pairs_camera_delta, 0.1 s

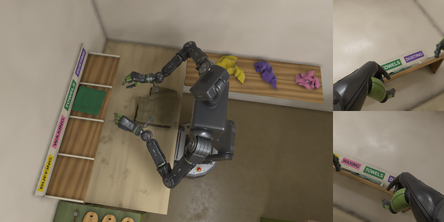R -262 -165 1568, -84 42 36, -52 -39 -76, 15, tips 15 26 124, 15 69 126, 6 44 74, -10 40 66, -22 39 59. L -299 29 1499, -69 -33 64, 52 40 76, 15, tips 15 -25 124, 15 -68 125, 6 -43 74, -10 -41 66, -21 -39 60. Base. Camera 2457, 1 -36 -93

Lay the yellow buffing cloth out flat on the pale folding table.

R: position x=+0 y=-1 z=+0 rotation rx=-0.1 ry=+0.0 rz=+0.0 thumb thumb_x=+0 thumb_y=+0 thumb_z=+0 index index_x=+0 index_y=-1 index_z=+0 middle middle_x=+0 middle_y=+0 middle_z=+0 ring ring_x=+0 ring_y=+0 ring_z=+0 little little_x=+0 little_y=+0 little_z=+0 | L: position x=+0 y=-1 z=+0 rotation rx=-0.1 ry=+0.0 rz=+0.0 grip=+1 thumb thumb_x=+0 thumb_y=+0 thumb_z=+0 index index_x=-1 index_y=+0 index_z=+0 middle middle_x=+0 middle_y=+0 middle_z=+0 ring ring_x=+0 ring_y=+0 ring_z=+0 little little_x=+0 little_y=+0 little_z=+0 | base forward=-9 left=-6 turn_left=-3.1
